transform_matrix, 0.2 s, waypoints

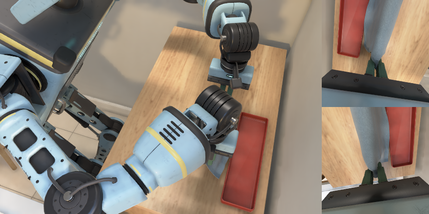R 546 -195 97, 1 0 -100, 100 -4 1, 12. L 560 5 96, -1 -14 -99, -100 5 0, 6. Base. Camera 538 -565 771, -17 58 -79, 96 27 -1
right matrix: 0.039 0.999 0.006 0.546 0.999 -0.039 -0.002 -0.195 -0.002 0.006 -1.000 0.097; gripper: 0.012
left matrix: -0.045 -0.999 -0.007 0.560 -0.989 0.045 -0.141 0.005 0.141 0.000 -0.990 0.096; gripper: 0.006
base: 0.000 0.000 0.000

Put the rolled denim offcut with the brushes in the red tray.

right matrix: 0.028 1.000 0.004 0.546 1.000 -0.028 -0.001 -0.195 -0.001 0.004 -1.000 0.098; gripper: 0.009
left matrix: -0.044 -0.999 -0.005 0.561 -0.989 0.045 -0.141 0.005 0.141 -0.001 -0.990 0.096
